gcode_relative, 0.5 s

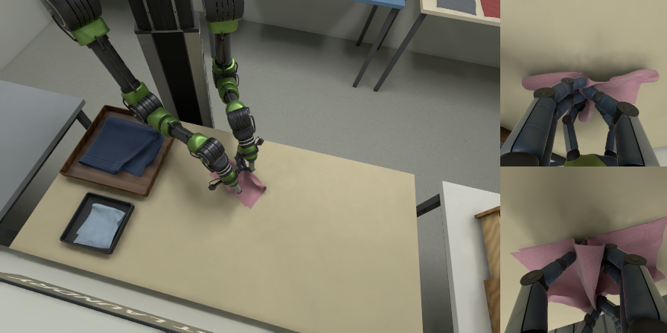R 474 214 23, -9 13 -99, -83 -56 0, 21, tips 0 -20 145, 12 18 147, -12 19 147. L 413 265 61, 9 -12 -99, 83 56 1, 0, tips 0 8 144, 12 -4 146, -12 -3 145. Base. Camera 911 208 1016, -46 8 -88, 10 99 3

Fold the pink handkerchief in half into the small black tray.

T1 G91 G1 X0.0 Y0.0 Z0.0 A0.0 B0.0 C0.0 S2.8
T1 M100 (thumb) 0.0 7.6 0.0
T1 M100 (index) 0.0 -7.2 0.1
T1 M100 (middle) 0.0 -8.1 0.1
